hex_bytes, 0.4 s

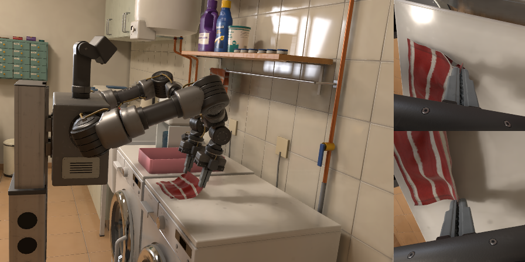R 60 468 1424, -23 97 1, 92 22 34, 2. L -3 468 1591, -19 97 -13, 92 22 34, 2. Base. Camera 1375, 2 18 98, 100 -8 0

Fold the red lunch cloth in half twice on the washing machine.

7F69098998217F1804FFF80691289082D801805FFF800800800
